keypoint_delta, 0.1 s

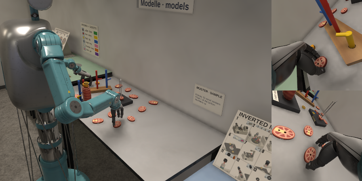R -108 713 1175, 0 100 0, 28 0 96, 80, tips 15 -1 125, 22 94 126, 4 94 126. L -397 735 1753, 1 100 1, -84 1 -54, 39, tips 15 -15 125, 21 -69 126, 4 -70 125. Base. Camera 750, 0 41 91, 100 0 0

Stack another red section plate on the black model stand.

R500500500501500505499500496t500501500i500500500m500500500 L499502500515499509488500492t501489498i500507498m500502499 B500500500
